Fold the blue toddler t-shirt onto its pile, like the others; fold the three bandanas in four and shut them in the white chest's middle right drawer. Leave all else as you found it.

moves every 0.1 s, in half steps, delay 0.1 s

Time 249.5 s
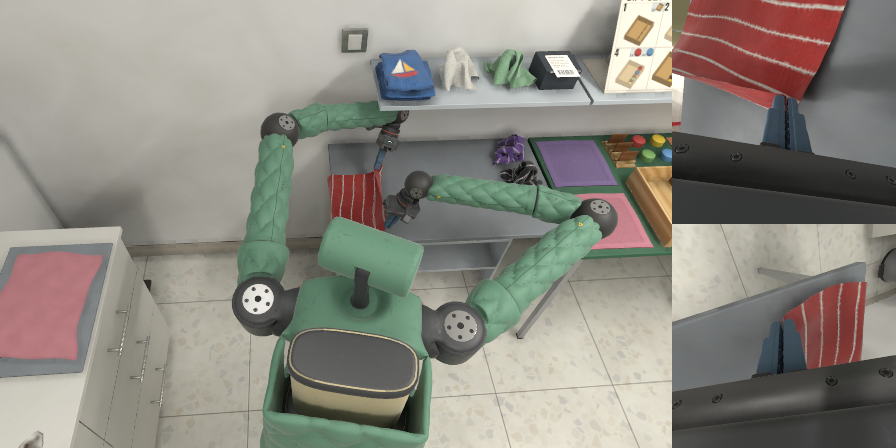C553 R553835501461592498408461491002e685766456 L546830565470579447494554584002e462754526

R548496502 L547498503501498498500e563530501
R538496503 L538498503501498498500e556528501
R529498499 L529498502e545526500
R513498498 L513496501501500498500e532522501
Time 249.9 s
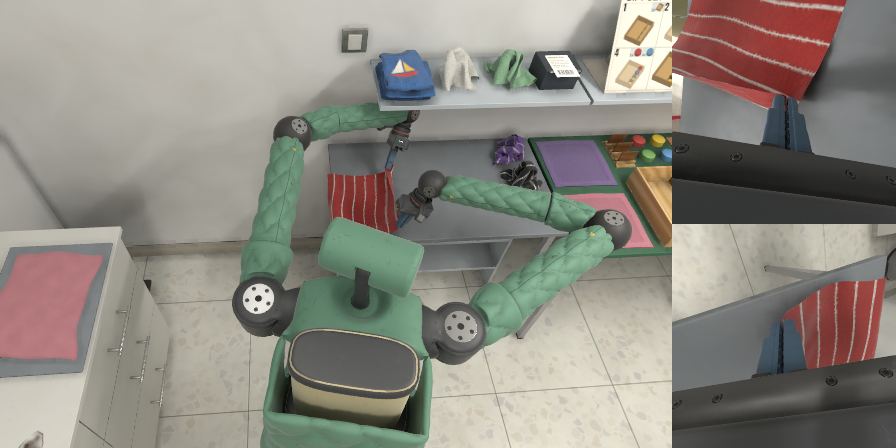C553 R562835501461592498408461491002e692766447 L556830566472580447494554584002e471756526

Le523516500
hold
hold
hold
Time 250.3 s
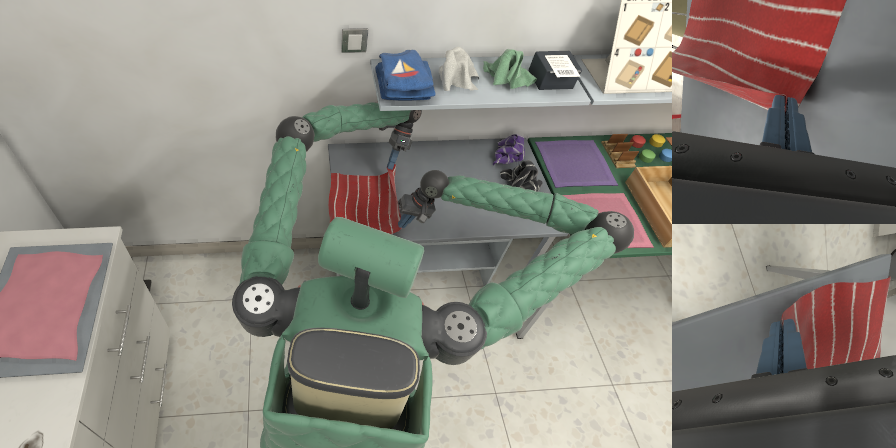C553 R564835501461592498408461491002e693766445 L557830566472580447494554584002e473757525

hold
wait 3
R501498498 L498498499
R507498500 L507498500500498496500
R516500501 L516500501501496494500
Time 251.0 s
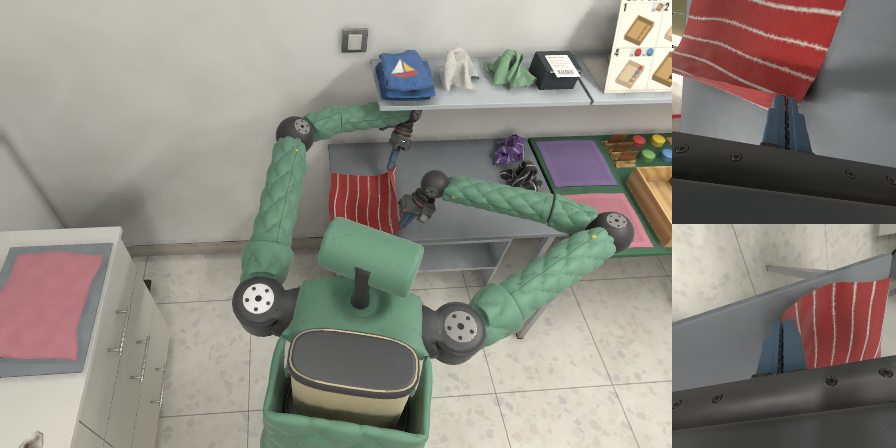C553 R564835501461592498408461491002e693767445 L557830566472580447494554584002e473757526

R527502502 L527504502501494491500
R535504505 L534506502500492488500
R538504507499502497500 L537506504501492487500
R538504507 L537504504503492488500e529528499
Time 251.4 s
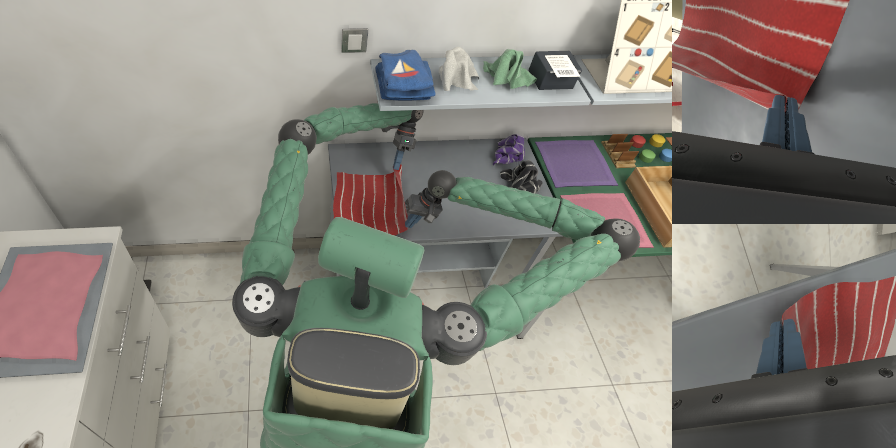C553 R571836503461592498408461491002e696768440 L564832567481582446494554584002e475760526

R539504505 L537502504503492488500e533526499
R537506504 L537504501501492487500e529530499
R530504504 L531504500500494488500e531530500
R520502503 L521502501501496491500
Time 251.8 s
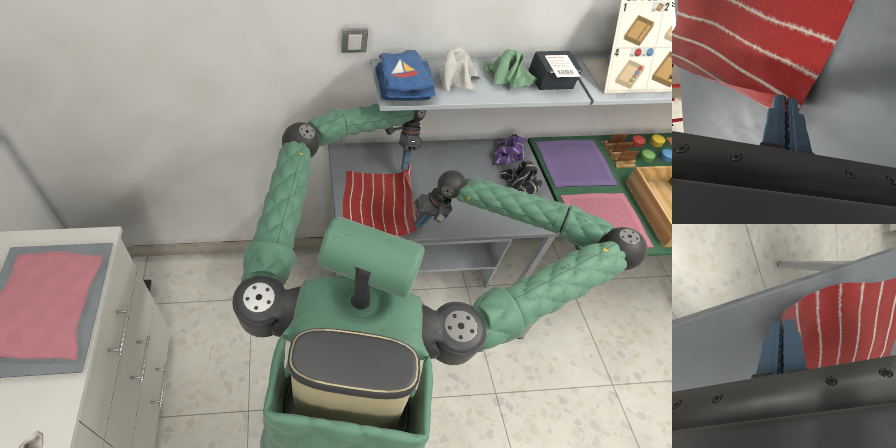C553 R579838504462592498408462492002e699770434 L572833568491584446494554584002e477762526

R509500501 L509498501
R501498498 L500498500501498498500
L498496499
hold
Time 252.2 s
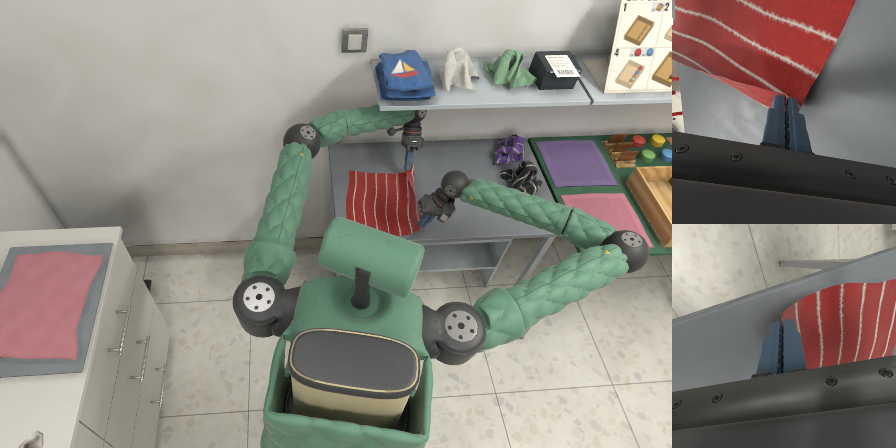C553 R581838504462592498408462492002e700770432 L574834568495584446494554584002e478764526

hold
hold
R489494498500500493500 L492494498501500498500
R480490497501500487500 L483490497500498496500
R469488497502502478500e466472559 L472486499502498492500
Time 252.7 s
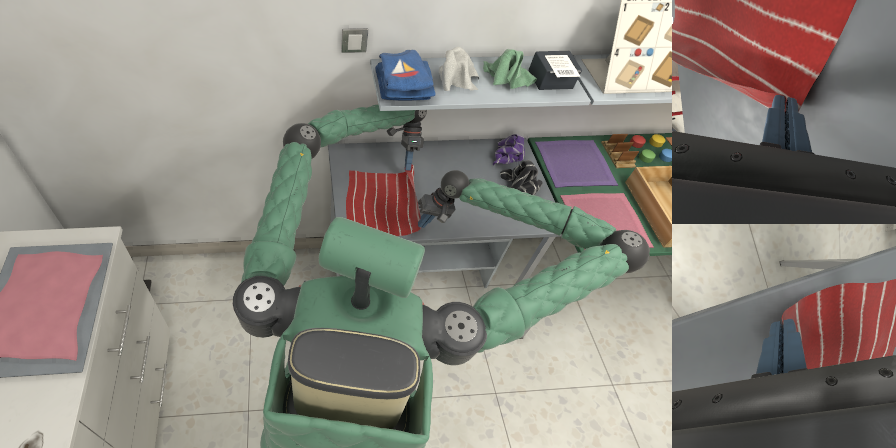C553 R581838504464593498407463492002e699770433 L574834568495584446494554584002e477763526

R462486497502502471500e454460575 L468486499502498489500
R457484497503502469500e441456584 L465484500503496488500
R459486498503502469500 L465488500502496489500
R459488498502504471500 L465486500504498490500
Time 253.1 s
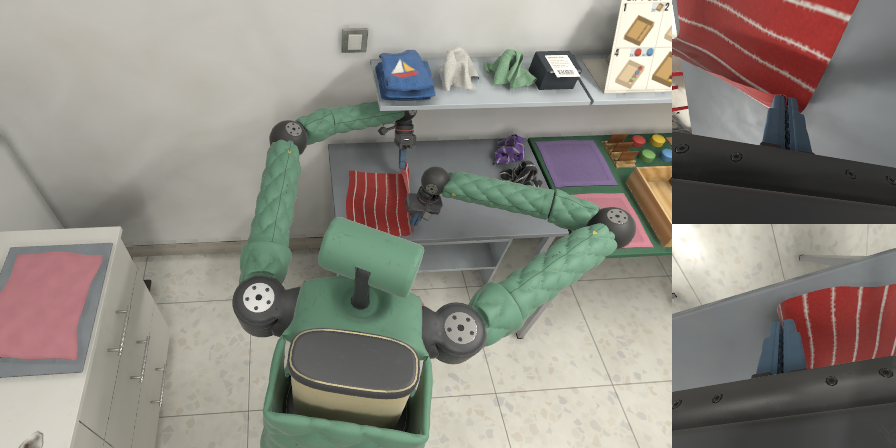C553 R574836504482598499402482493002e690761448 L567832568502585447496553585002e466762527

R459490498501504472500 L463488499504500490500e464504501
R457490497501502472500 L461488499502500492500e465502500
R454490498501502472500 L460488501502498492500
R455492500501502472500 L458490500501498491500
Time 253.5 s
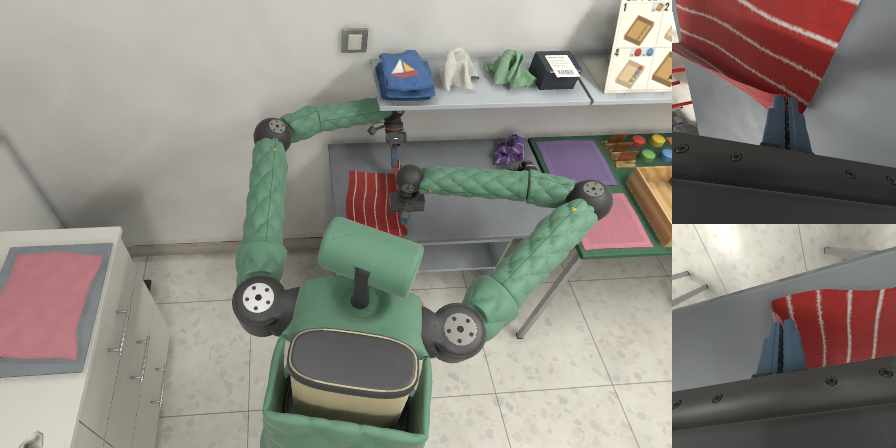C553 R565834504504600500400504495002e676752464 L560830568508586449499551586002e455759527

R455492500500504474500 L457490502501500491500
R456492499500504474500 L460492501502500492500
R459492498500502474500e410474558 L461492499504500493500e465506500
R457494497501502475500e410476555 L458494500501498494500e467506496
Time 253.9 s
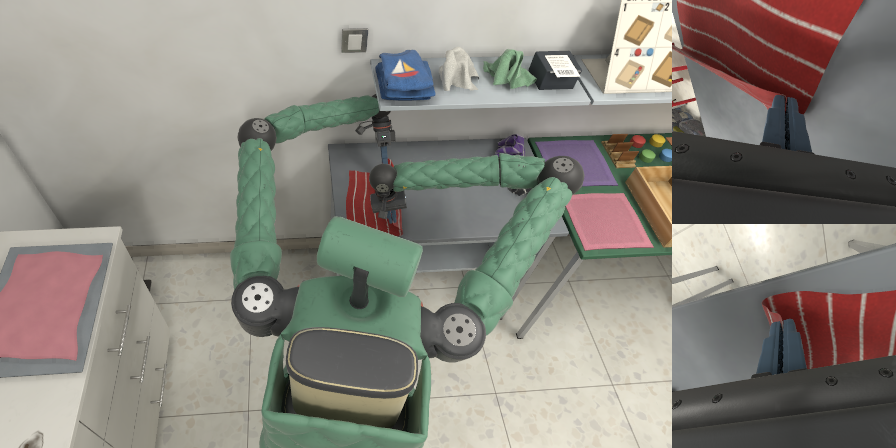C553 R556833505523597500403523498002e658745479 L551829568514585450502550586002e443760526

R454496498502502478500e410484550 L458496500501500494500
R455502500501502479500 L457502502
R455504500499502478500 L457504502502500497500
R456506499500502481500 L460508501502500497500
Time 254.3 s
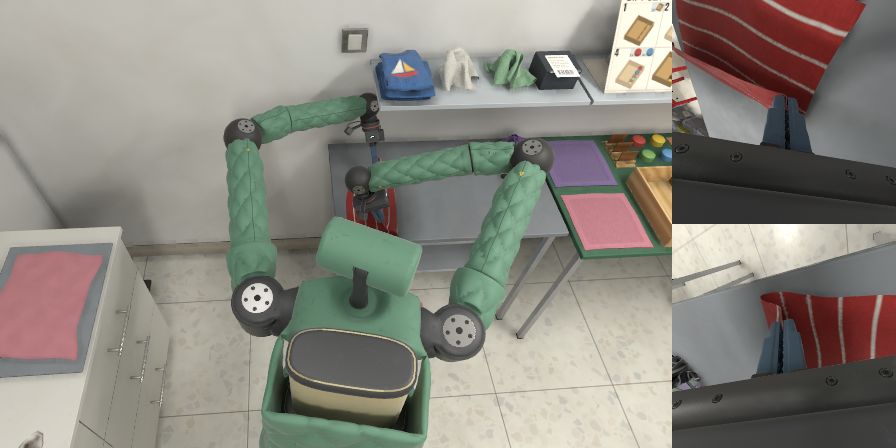C553 R546832505540592500408540499002e638739489 L541829569517586451504549587002e433759525

R457508497500500481500e414500536 L460508501502500497500e476514497
R459512498501500479500e401482531 L462510500504502498500
R461514499501500479500e394470524 L462510500504502498500
R463516499501500484500e407486521 L463516499
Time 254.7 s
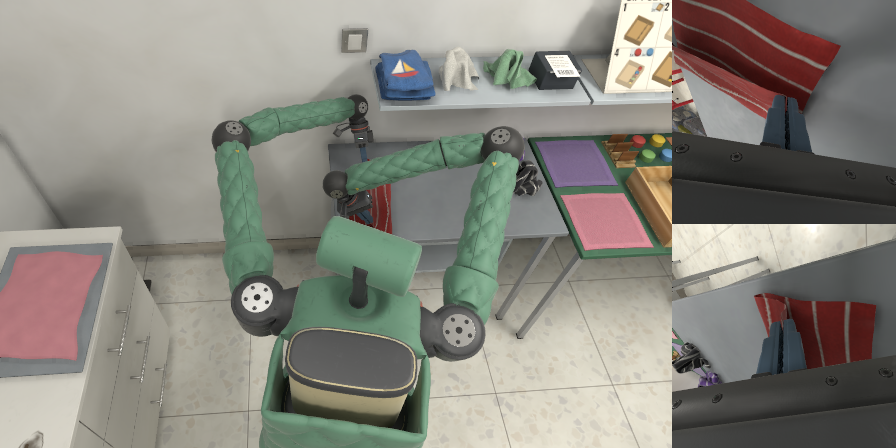C553 R537835506554584500416554500002e618736497 L532831569519586452506547588002e425760523

R467522501499500486500e425512522 L465520500
R469530500498500487500 L472528499500502504500
R472530499500500488500 L475532499
R479526499499500490500e444516515 L480526497501502503500
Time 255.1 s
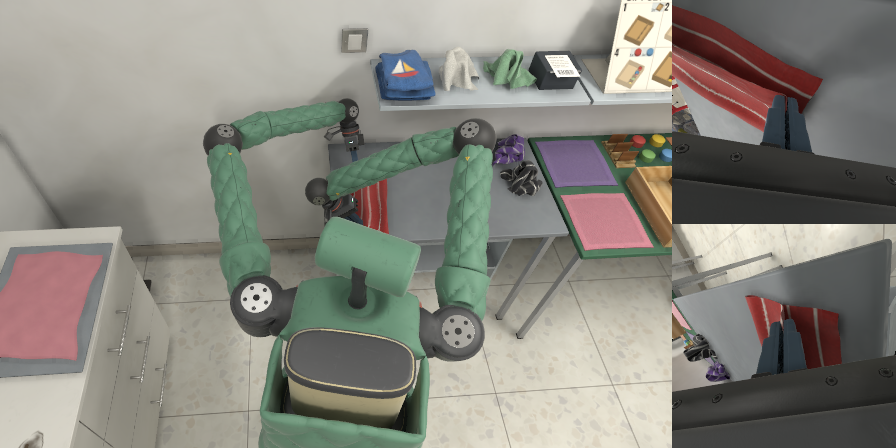C553 R529840506563577499423563499002e600735501 L524837570518586452507547588002e420763522

R485518498500498493500e451502507 L483520497
R493506496e472502504
R499500497 L499500497
hold
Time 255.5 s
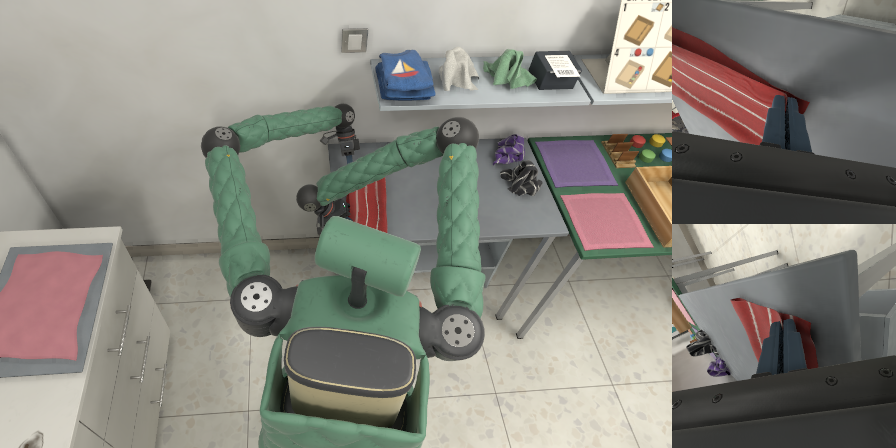C553 R525845506568573500427568499002e590735503 L521842569517586452507547588002e418765522

hold
hold
hold
R502498497 L504496498
R504498498
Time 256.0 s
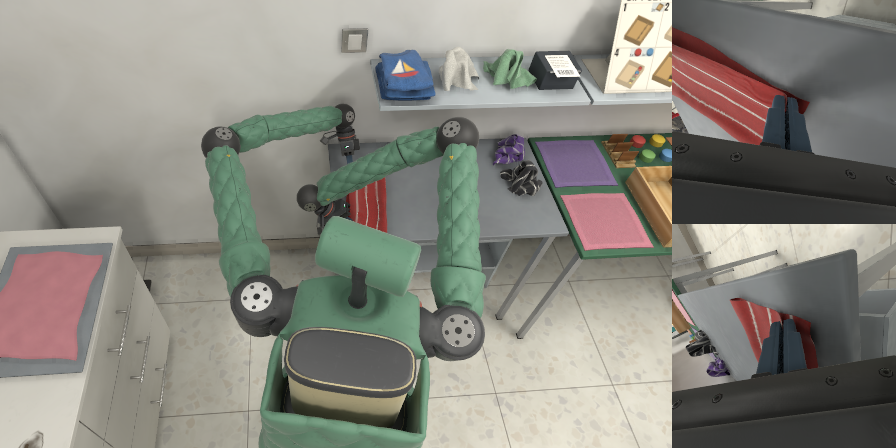C553 R525845506568574500426568499002e590735503 L521842569517586452507547588002e418765522

L504496498
hold
hold
hold
R504492498500500500514 L501494494499500502514
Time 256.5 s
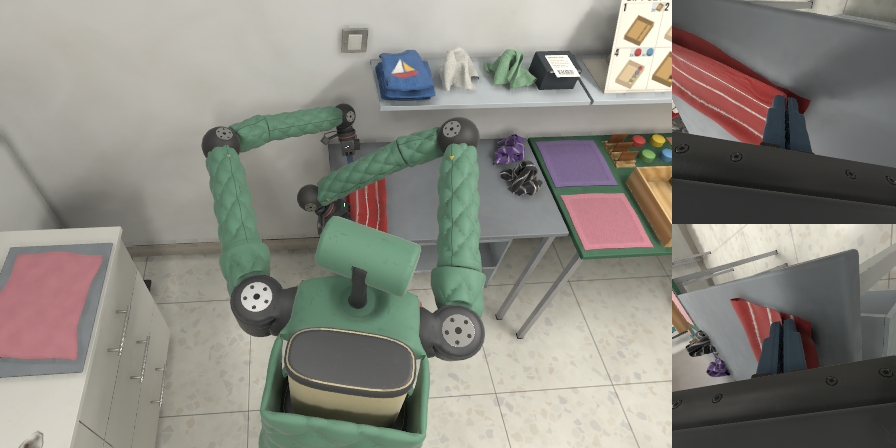C553 R526845506568574500426568499002e591736503 L521842569517586452507547588002e418765522

R508490498 L501492491
R508492498
hold
hold
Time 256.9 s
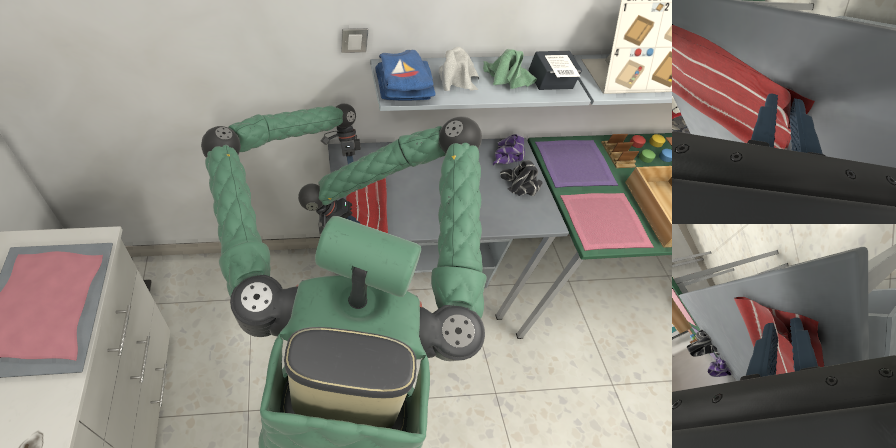C553 R527844506568574500426568499016e592735502 L521841569516586452507548588016e418764522

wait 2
R492494498 L502494504502500501500
R483492497500502500505 L501490510503500499503
R478488498 L499484513506500501500
R473484498501502503503 L495478516511498502504e509488501
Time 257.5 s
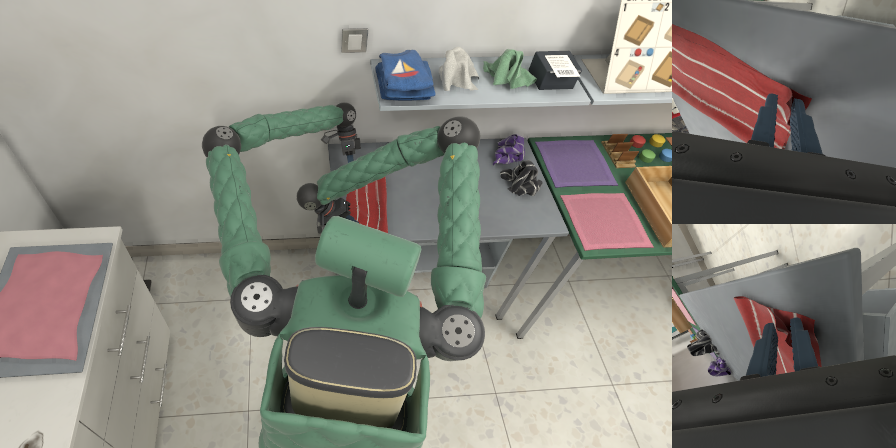C553 R525843506568574499426568499016e590735502 L521840570516587453507547588016e418764522

R473476495501500506500 L493470512516500501500
R475470494500500507500 L489464510521500501500
R480470495499500509500 L487466506518498504500
R483472497501500510500 L483466504516496505500
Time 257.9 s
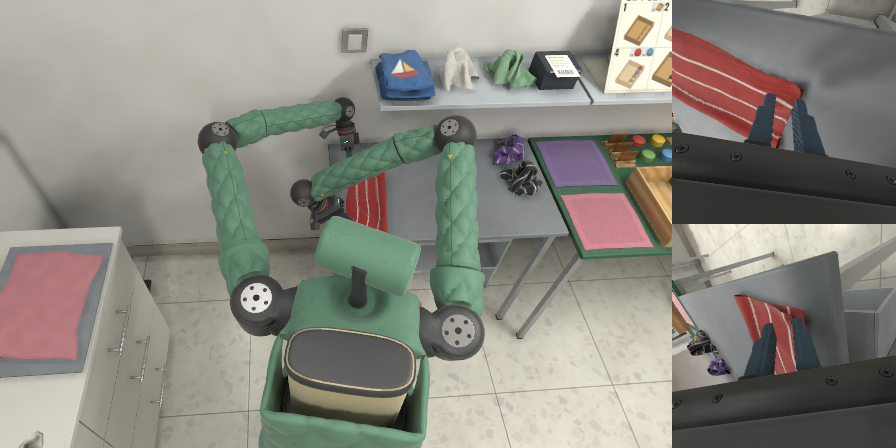C553 R519839506565576499424565500019e588733502 L520835573516591462506537593020e416758520

R485472498501502510500 L482468503513496506500
R485472498501502510503e509496496 L479468499511496505505e490480494
R485474498501500510500e511496497 L480470495510494504500e489478491
R487476494501500510500e513500498 L477470491510494504503
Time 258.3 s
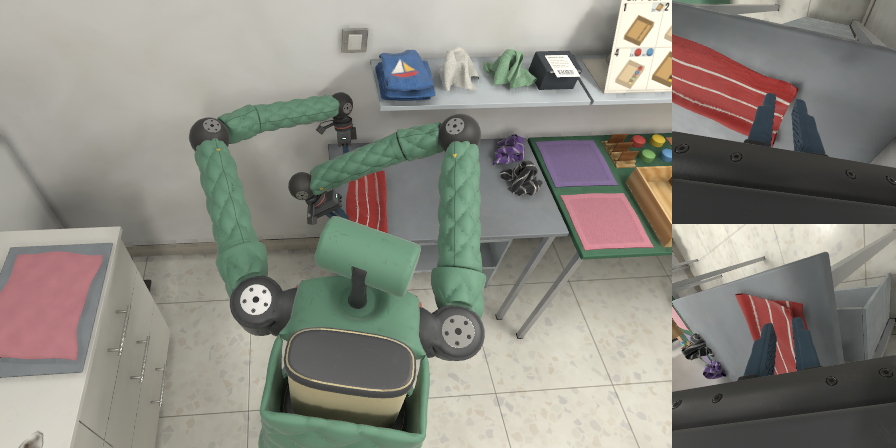C553 R515833506559580499420559500022e591731501 L516829573514595473502527596020e411752517

R489476495502502513500e517502499 L475472491510494506500
R488476497502502513500 L473474490510496506500
R492476498500500512500 L471474487510496506500
R494476499501500510504 L470476484509494505500
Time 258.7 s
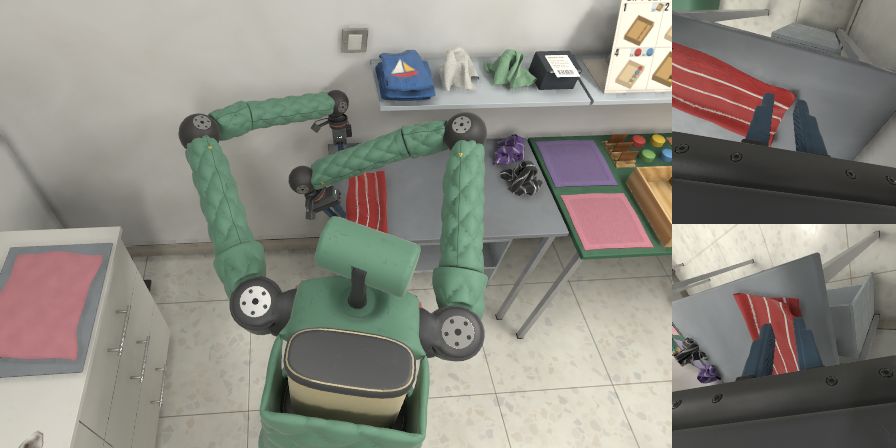C553 R512829505552585499415552502022e594729500 L510824571511597480497520598023e406745513

R497480498502500508500 L476480485507496504500
R498486499500500507500 L482486487505496503500
R501492498500500504497 L491492492503498502500
R501496498 L498496496
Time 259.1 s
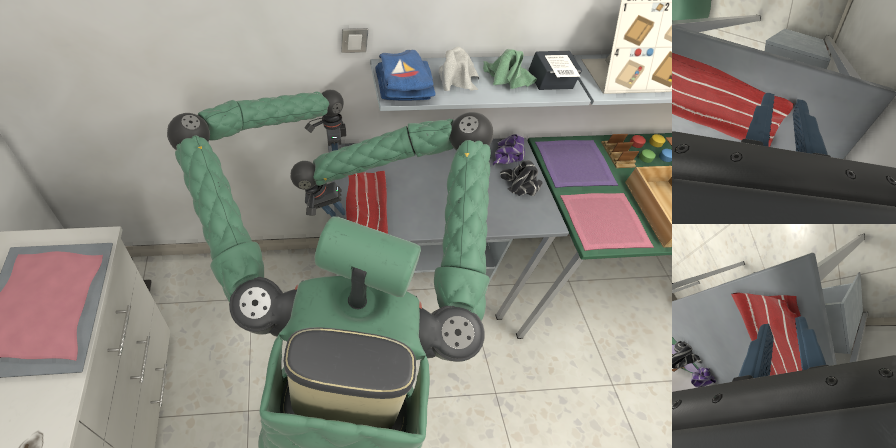C553 R511825505547588500412547501026e598728499 L505821569509599486493514599023e400742510

hold
hold
hold
hold
L483492485502498501500
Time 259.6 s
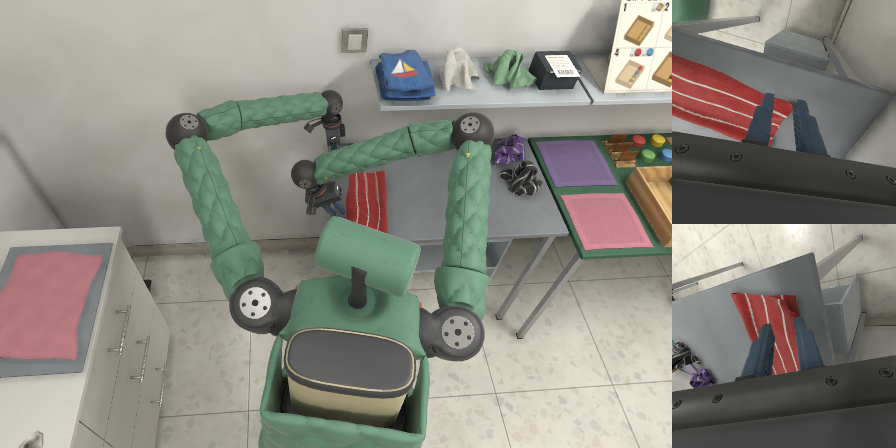C553 R511825505546589500411546502023e598728499 L504821568509599487493514599023e399742509

L463486472e470498484
L442480457503496502500e449492469
L429476444505494503500e433492456
L422476436505494503500e425498449
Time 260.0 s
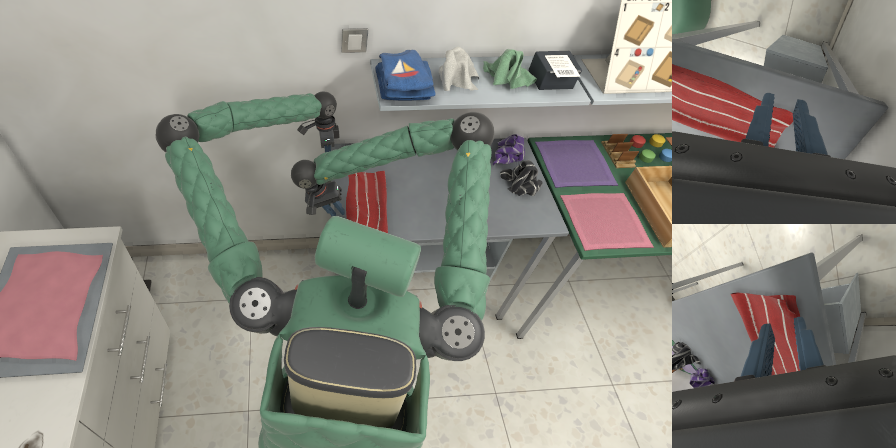C553 R511825505546589500411546501023e598728499 L497819563508599488491513599023e391740504

L426478433504496505500e429498447
L432482432504496505500e434504447
L435482430504494505500e433506445
L436486425502494504500e436510444
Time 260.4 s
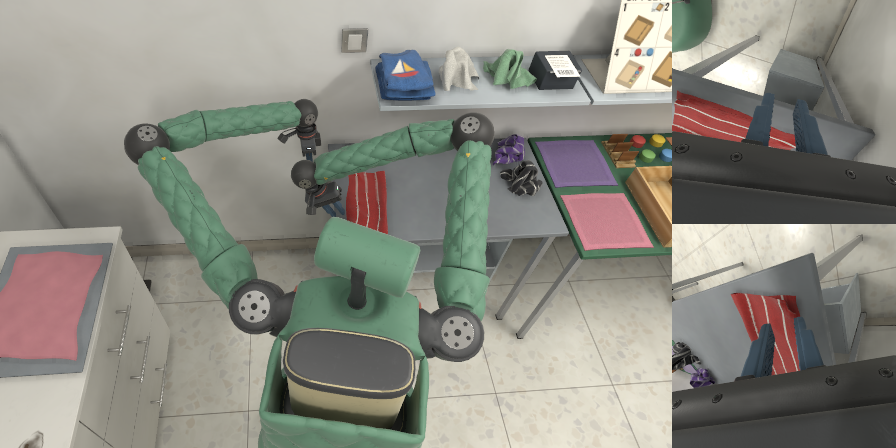C553 R511825505546589500411546502023e599728498 L481815549506600493487508599023e374738491

L442488422502494504500e438516445
L444490419502494504500e441516443
L445490417502496504500
L446490415501496506500
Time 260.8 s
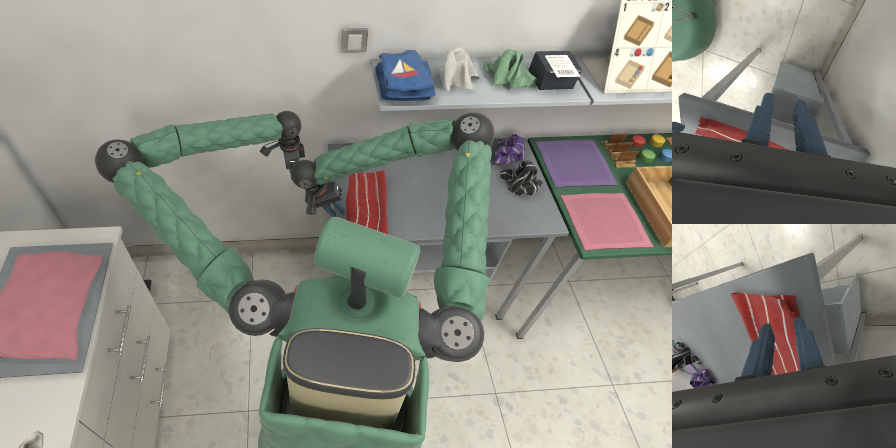C553 R511825505546589500411546502023e599728499 L468813533504600496482505598023e359740477

L450490413501494506500e446528439
L453492408501494506500e447528434
L457492410502494504500e451532435
L467494423501496503500
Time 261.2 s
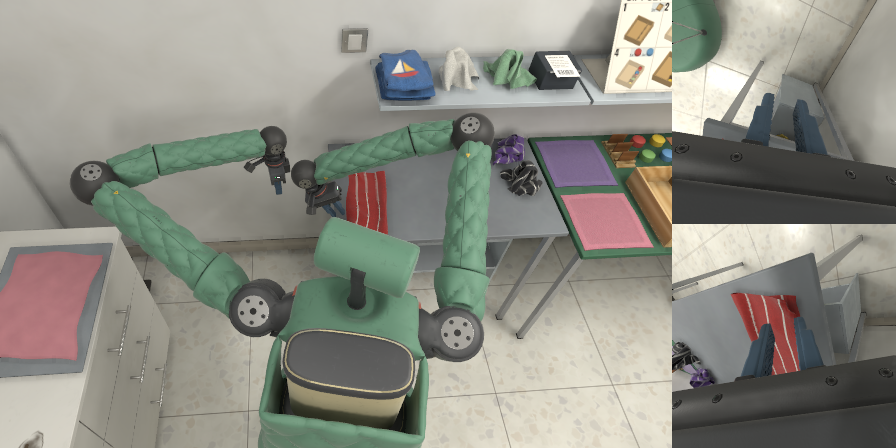C553 R511825505546589500411546502023e599728498 L456812515501600498478502598023e346745462

L477496441501498503500
L490498470
L499498490
hold
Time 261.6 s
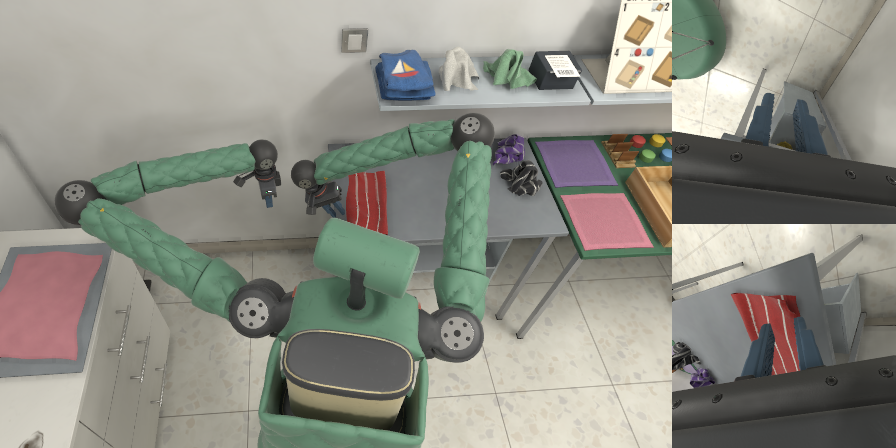C553 R511825505546589500411546502023e599728498 L451812502500600500476500597023e339751452

hold
B500499501
B501494509
L501496498 B502483524
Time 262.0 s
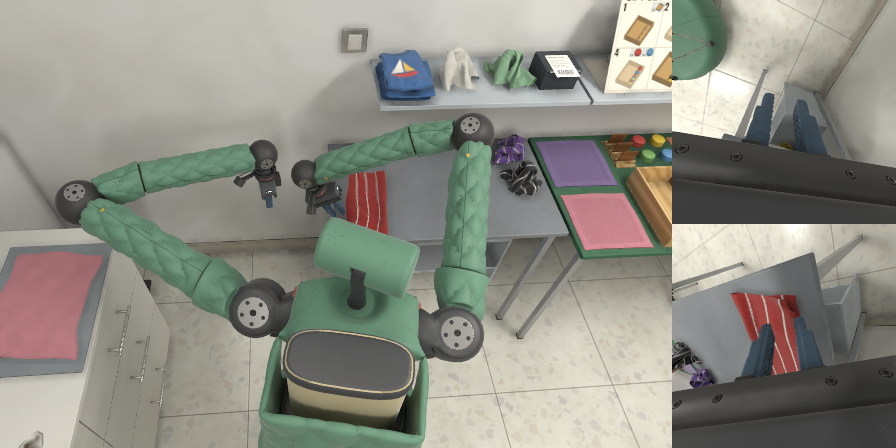C553 R511825505546589500411546501023e599728499 L451812502500600499476501597023e339751452

B503472540
B504463554
B506456562
B506455564
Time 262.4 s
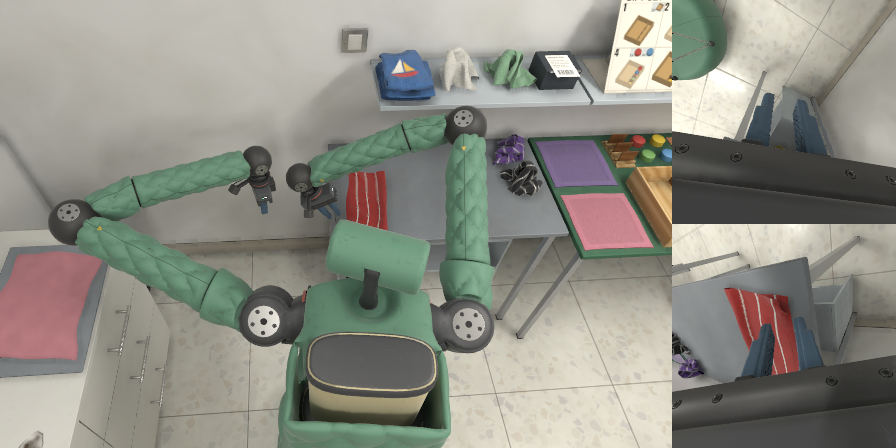C553 R506825504546589505412546491023e595728507 L447812494500600499465501594023e342751432

B506456564
B505461556
B504468546
B502480529
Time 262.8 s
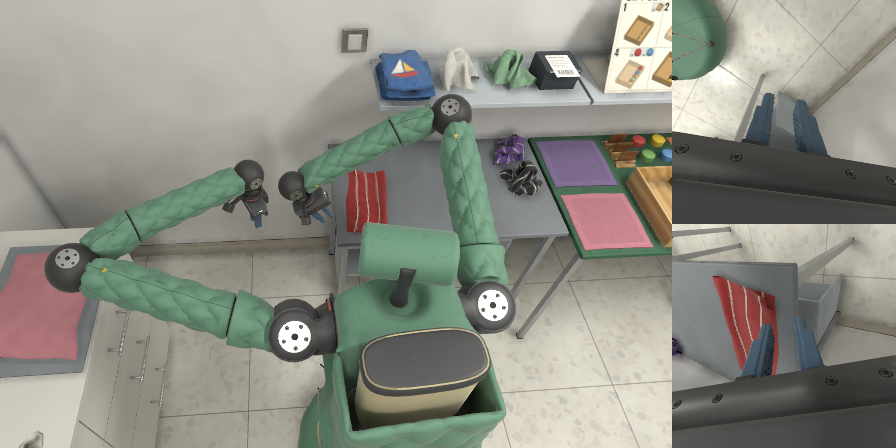C553 R500825501544589513415546475023e586728520 L444812480500600499449501586023e351751399

B500491513
B500498508
B500500515
B500501525
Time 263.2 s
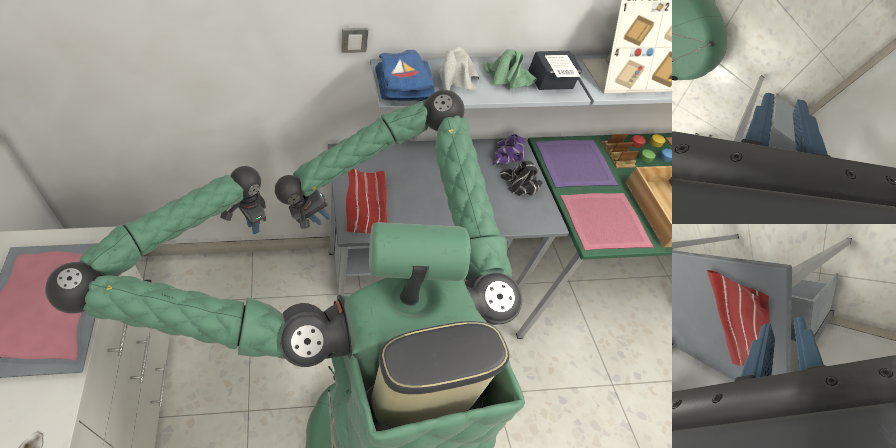C553 R497825499544589516416546470023e582728523 L442812475500600499444501583023e355751389

B500501534
B500500544
B500500553
B500500561
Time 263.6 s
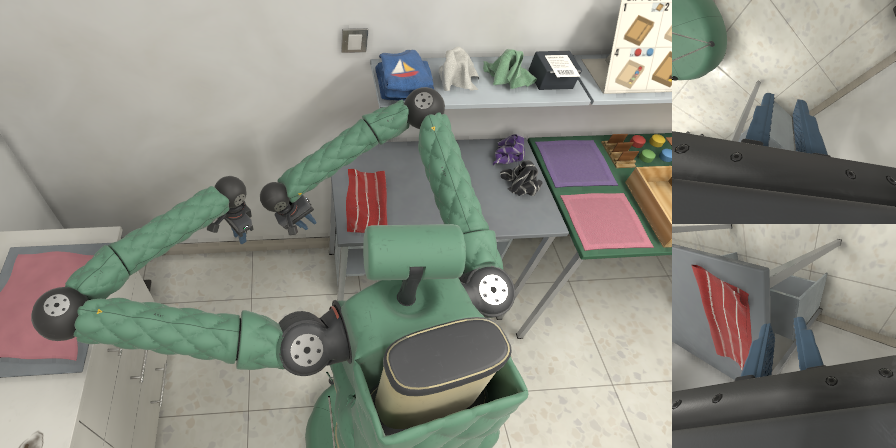C553 R485825493542589520420546462023e567728526 L432812464500600499436501577023e354751369

B500500567
B500500573
B500500577
B500500580
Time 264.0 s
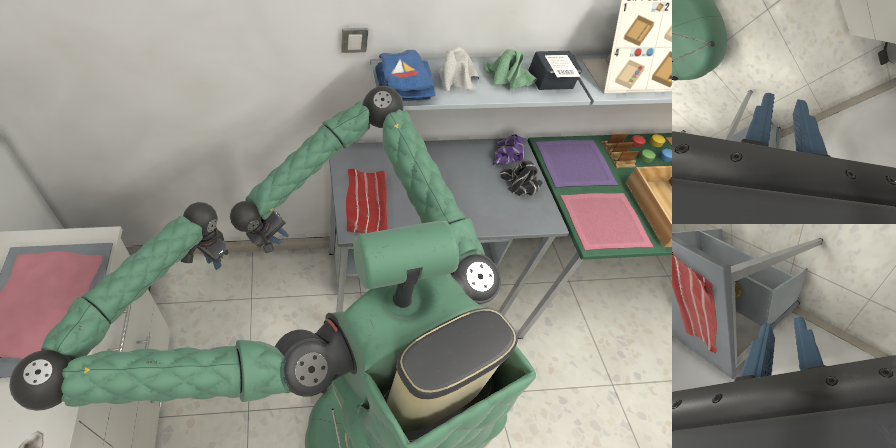C553 R462825478537589528429546447023e536728526 L416812439500600499422501562023e358751331

B500501579
B500500580
B500500579
B500500575
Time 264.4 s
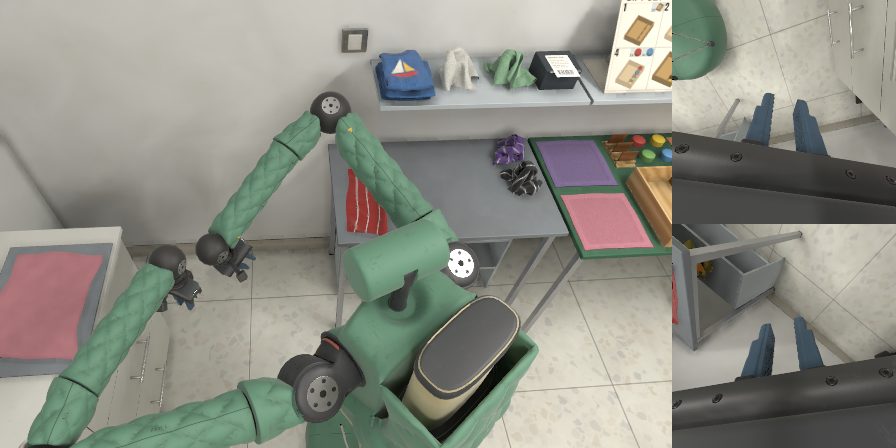C553 R439825453529589536444546432023e499728518 L404812405501600499409501542023e374751286

B500500571
B500500565
B500500560
B500500552
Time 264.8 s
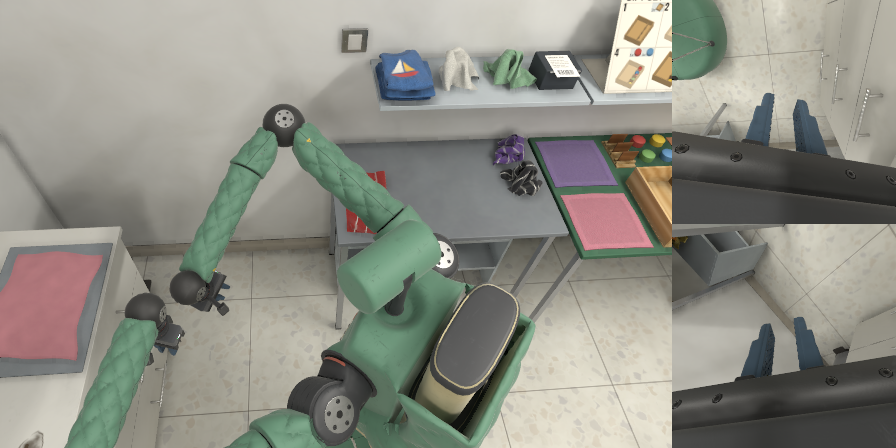C553 R424825428521589541460546421023e468728504 L400812373501600499402501521023e396751250

B500500543
B500500534
B500500524
B500500513
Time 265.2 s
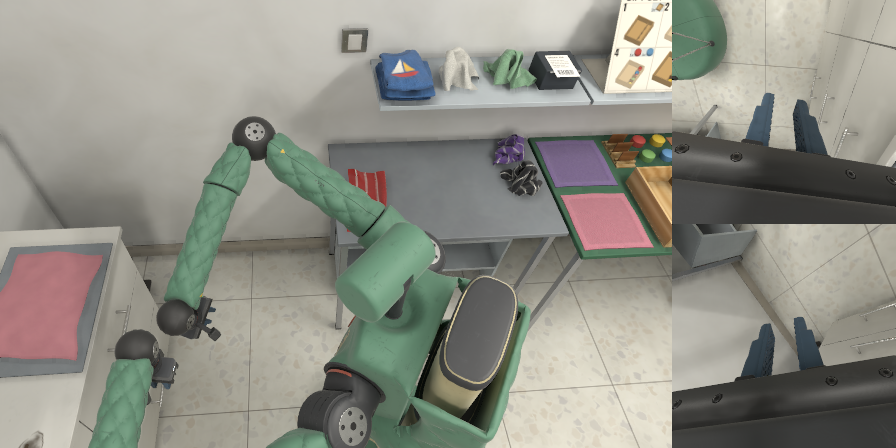C553 R417825410515589544471546416023e451728492 L401812353501600500400501508023e413751231

hold
hold
hold
hold
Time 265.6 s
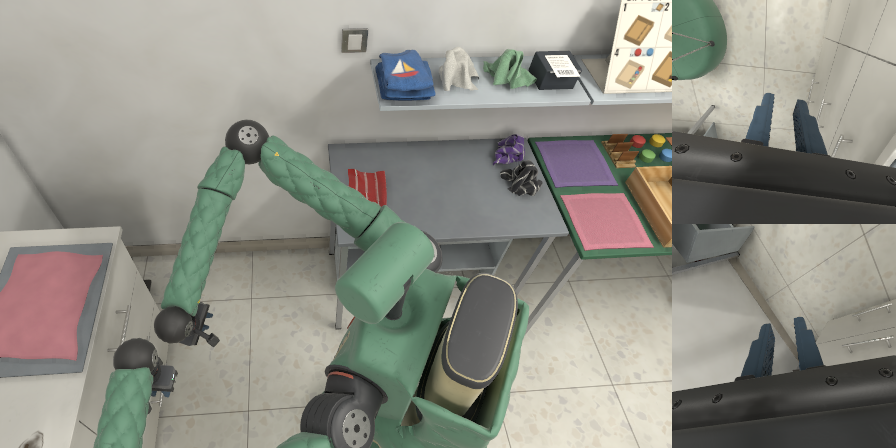C553 R416825407514589544473546416023e448728490 L401812349501600499400501506023e417751228

R498512508496506502505 B500500500
R492530516490512505500
R485550524483518508500
R480564528478522510500
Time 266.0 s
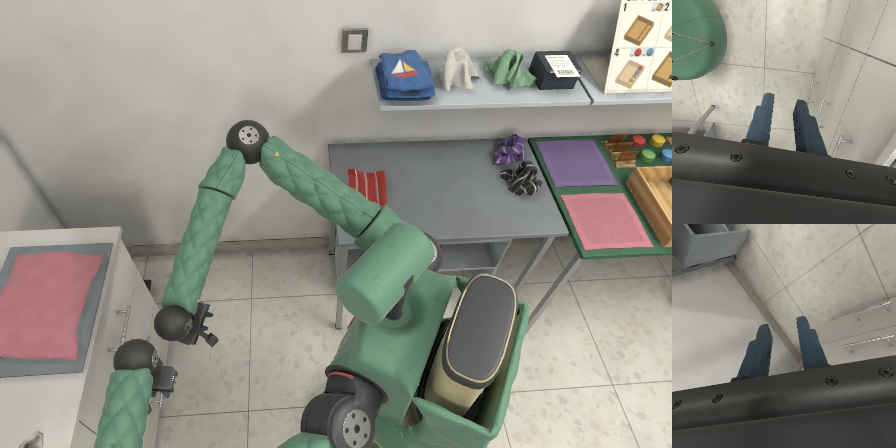C553 R415828409514590541468543415028e449731493 L402812349501600499400501506023e417751227

R478570529478526510500e508566556
R475568525477526511504e511562554
R476568520477526511500
R475568518477524511503
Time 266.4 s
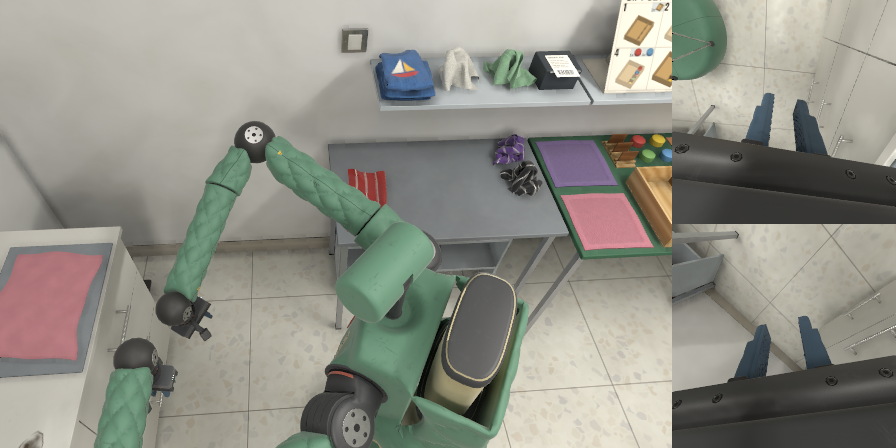C553 R410843414513596523450526417032e451743505 L401812349501600499400501506023e417751227

R475568513477524511500
R472570511477526511500
R472568507478526512500e511568532
R473566502479524515500e511560528
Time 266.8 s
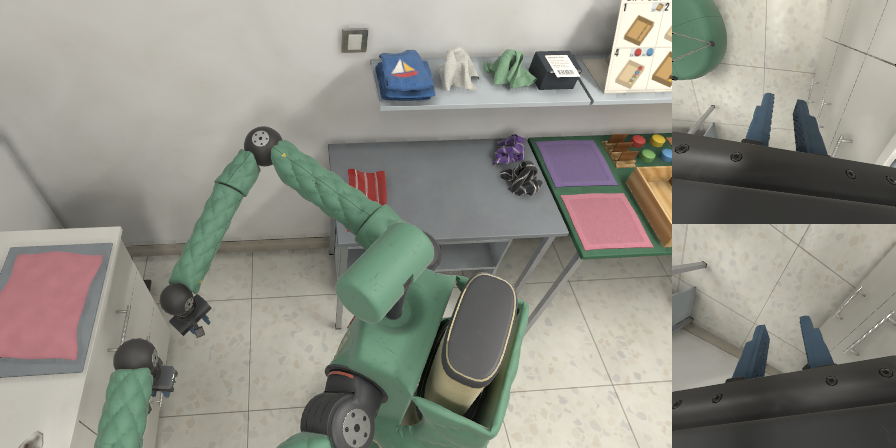C553 R404859417508600504434508426035e455758516 L402812349501600499400501506023e417751227

R473568498480524518500
R472568497481526519503
R471568498481526519500
R469568497481526519500
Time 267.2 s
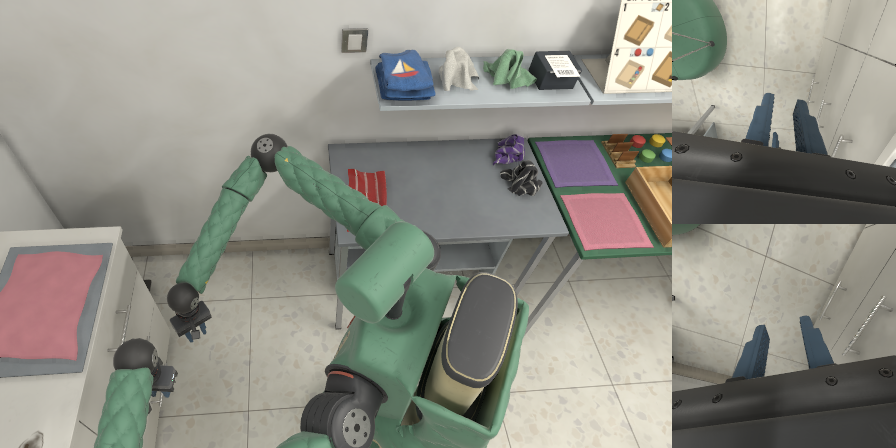C553 R397875417495599489421489440036e458771522 L402812349501600499400501506023e417751227

R470568496484524518500
R470568496483524520500
R469568493481526519500e509574505
R471564489481526519500
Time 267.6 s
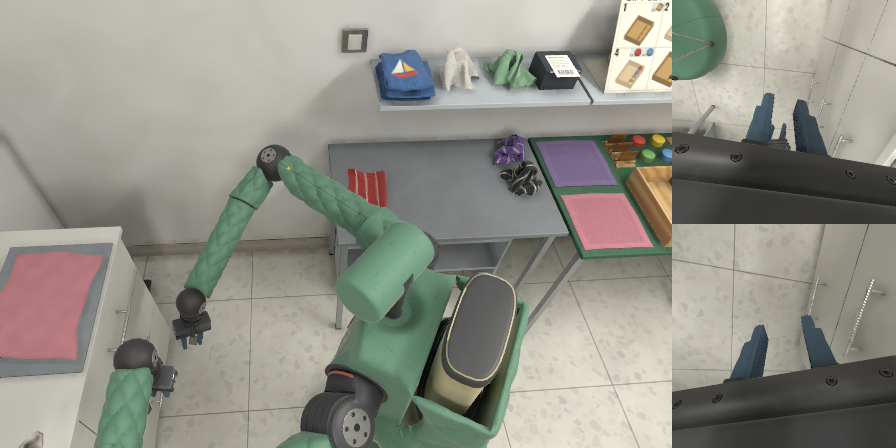C553 R390890416479595478414471458038e460785525 L401812349501600499400501506023e417751227

R476552490485520517504
R484536492490514513500
R491518495
R498504499499502502497
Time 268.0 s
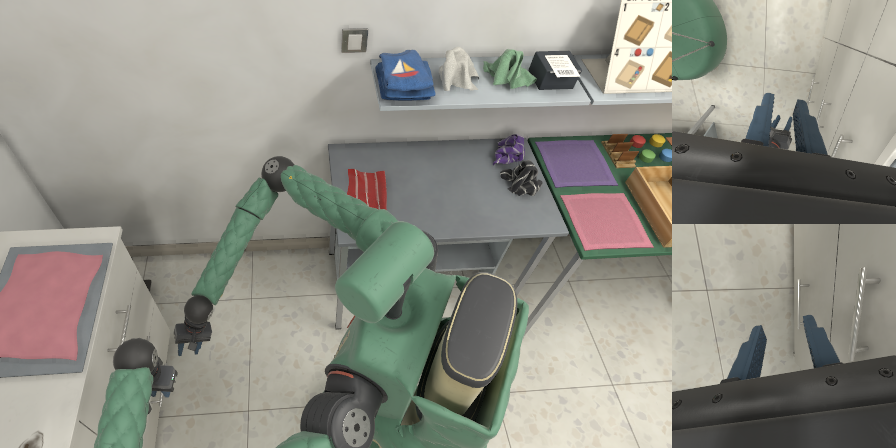C553 R384902414465590473413458475042e463799526 L401812349501600499400501506023e417751227

R500496500
hold
hold
hold
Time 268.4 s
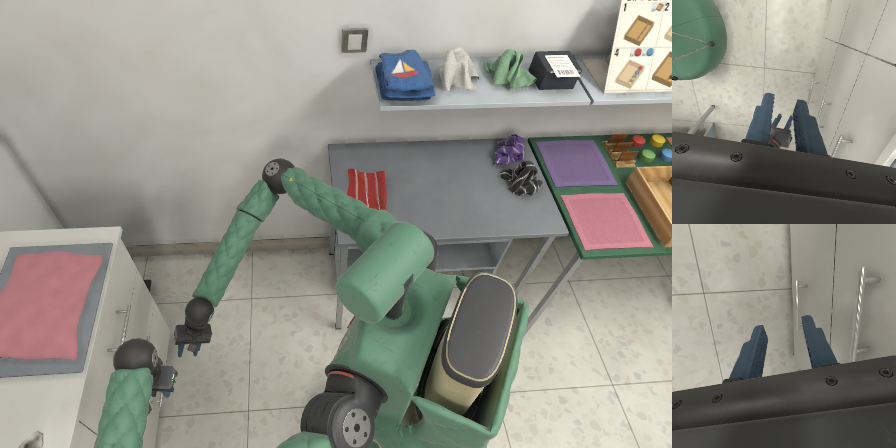C553 R384903413464589472413458476039e463800526 L401812349501600499400501506023e417752227

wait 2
R503498495497498501500
R508500486494496499500
R512502477489492498500e494506491
R514500466487488499500e492504490
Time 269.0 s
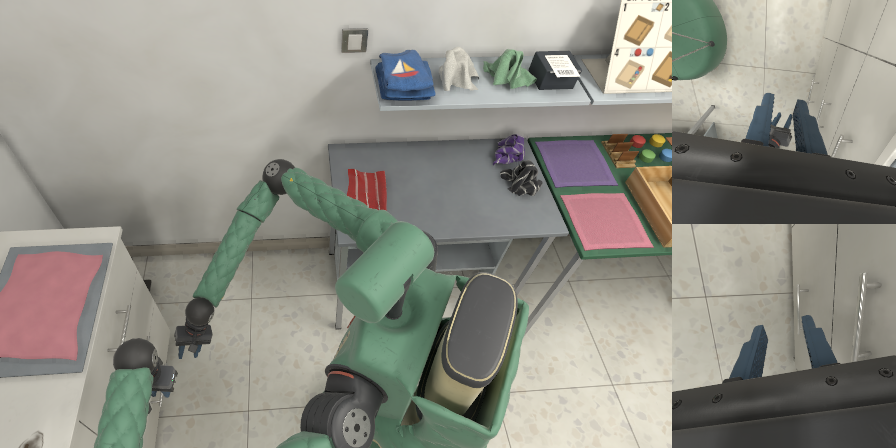C553 R385903411466589469413458476039e463801526 L401812349501600499400501506023e417751227

R516498458482484498500e494508491
R519498450478482498500e491512488
R517494445474484500500e491512488
R514488438469484504500e491512488
